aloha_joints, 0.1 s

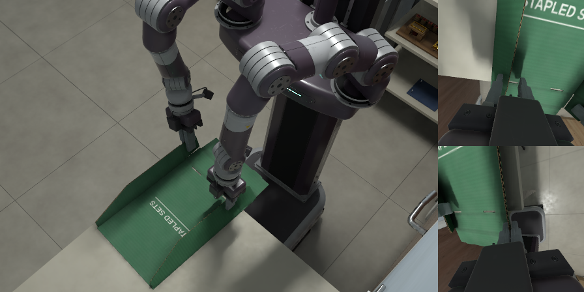R joints 2 48 35 113 -42 -31 39, 330 -123 892, 15 34 -93, -2 -94 -35, 7. L joints -20 57 11 105 -4 7 18, 399 67 900, 0 1 -100, -9 -100 -1, 35. Torso joints 854. Base. Camera 964 441 2192, -44 -32 -84, -65 76 5
[-0.351, 1.002, 0.196, 1.827, -0.062, 0.123, 0.321, 0.37, 0.040, 0.830, 0.618, 1.978, -0.725, -0.548, 0.675, 0.07, 0.854, 0.000, 0.000, 0.000]

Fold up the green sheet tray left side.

[-0.363, 1.037, 0.187, 1.807, -0.001, 0.115, 0.271, 0.36, 0.036, 0.831, 0.610, 1.978, -0.734, -0.536, 0.684, 0.04, 0.853, 0.000, 0.000, 0.000]
